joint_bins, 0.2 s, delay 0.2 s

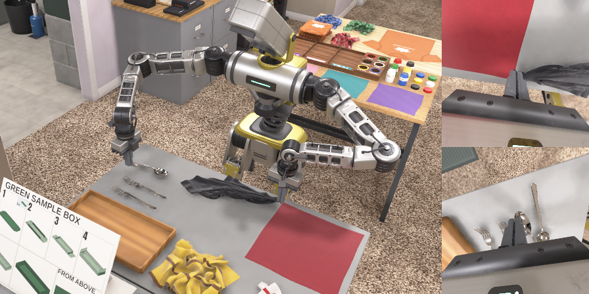R joints 71 66 -84 96 -98 82 -59, 429 -361 880, -4 0 -100, -100 3 4, 2. L joints 63 62 -87 136 66 -83 74, 286 202 872, 1 -2 -100, -1 -100 2, 2. Torso joints 432. Base. Camera 1433 566 1952, -71 -38 -59, -50 86 5

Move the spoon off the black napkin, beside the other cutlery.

131 111 127 100 138 149 126 0 128 128 128 128 128 128 128 0 128 128 128 128
